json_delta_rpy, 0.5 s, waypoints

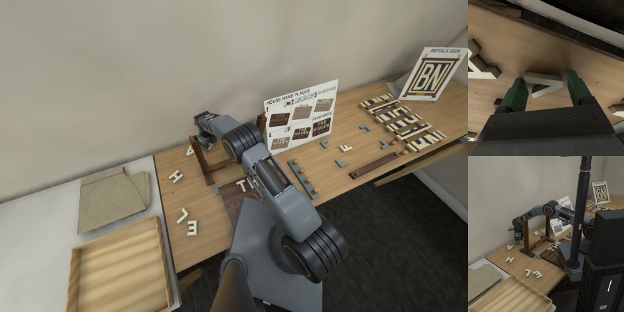R 440 459 771, -1 0 -100, 93 -38 0, 70. Base. Head 17 60. Camera 4 186 1497, 48 14 -87, 28 -96 0

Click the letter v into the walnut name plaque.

{"arm": {"position": {"x": 0.0, "y": -0.1, "z": 0.1}, "rotation": {"roll": 0.0, "pitch": 0.0, "yaw": 0.1}, "grip": 0.28}, "base": {"forward": 0.2, "left": 0.0, "turn_left": 0.1}}
